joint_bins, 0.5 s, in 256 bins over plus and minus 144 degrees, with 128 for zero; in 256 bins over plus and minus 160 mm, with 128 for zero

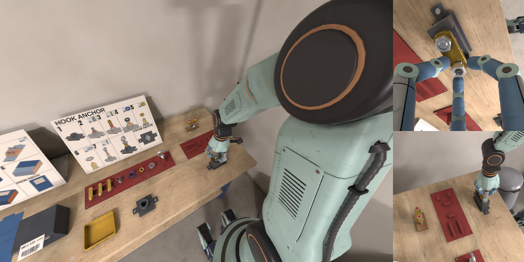R joints 9 6 131 3 33 -139, 317 -55 101, -1 0 -100, -60 80 1, 28, tips 0 -22 147, 19 11 146, -19 11 147. Torso joints 230. Base. Camera 46 178 675, 60 -27 -75, -41 -91 0

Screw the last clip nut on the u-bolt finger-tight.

128 128 128 128 127 130 32 128 132 128 125 126 128 131 126 128 128 128 128 128
